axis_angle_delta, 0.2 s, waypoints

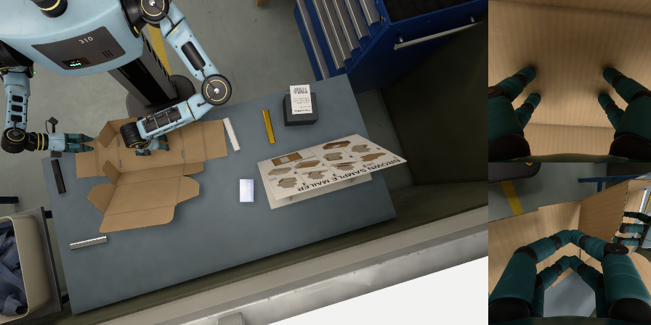R 283 -189 60, 11 70 -71, 10 70 71, 0, tips 19 -4 130, 19 5 131, -19 4 131, -19 -5 131. L 353 40 17, -1 0 -100, 6 100 0, 76, tips 18 46 131, 19 -46 131, -19 -46 131, -19 46 131. Base. Camera 644 325 1110, -12 4 -99, 28 96 0

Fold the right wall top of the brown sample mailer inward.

right position: -2.4 -4.9 -0.5; rotation: 0.95 -0.16 -0.28 8.9; thumb: 0.0 2.4 -1.5; index: 0.0 -3.5 -2.8; middle: 0.0 -3.5 -2.8; ring: 0.0 3.6 -2.8
left position: -0.2 0.0 -1.1; rotation: 0.43 0.89 -0.14 1.5; gripper: 7.6; thumb: 0.1 0.0 0.0; index: 0.0 0.0 0.0; middle: 0.0 -1.0 0.0; ring: 0.0 0.1 0.1
base: 0.0 0.0 0.0
